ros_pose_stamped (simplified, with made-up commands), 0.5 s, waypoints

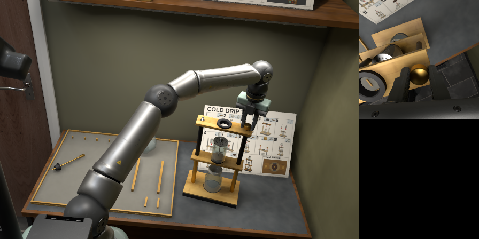R 487 -483 1159, 0 0 -100, -42 -91 0, 27. Base. Camera -553 -210 1910, 81 -2 -59, 4 -100 8
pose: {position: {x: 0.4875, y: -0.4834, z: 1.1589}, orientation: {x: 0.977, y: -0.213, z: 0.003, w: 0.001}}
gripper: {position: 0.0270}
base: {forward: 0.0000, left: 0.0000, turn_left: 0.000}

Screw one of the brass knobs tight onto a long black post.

pose: {position: {x: 0.4874, y: -0.4825, z: 1.1588}, orientation: {x: 0.852, y: -0.524, z: 0.002, w: 0.001}}
gripper: {position: 0.0201}
base: {forward: 0.0000, left: 0.0001, turn_left: 0.000}
